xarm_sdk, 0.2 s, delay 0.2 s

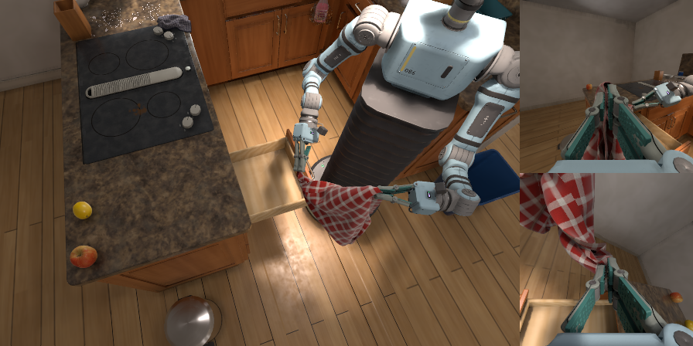R 455 -237 1095, 87 26 -42, 48 -64 60, 3. L 501 10 1224, 36 -93 2, -93 -36 -1, 3. Camera 923 -159 1970, -39 -20 -90, -45 89 0
right.set_servo_cartesian([455.3, -236.7, 1094.6, 124.9, -43.0, 81.0])
right.set_gripper_position(19)
left.set_servo_cartesian([501.0, 9.5, 1224.4, -15.7, -88.8, 126.5])
left.set_gripper_position(24)

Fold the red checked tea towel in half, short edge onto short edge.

right.set_servo_cartesian([452.2, -204.9, 1069.2, 136.9, -59.1, 72.1])
right.set_gripper_position(40)
left.set_servo_cartesian([511.7, 16.2, 1248.5, -30.7, -89.7, 140.8])
left.set_gripper_position(0)
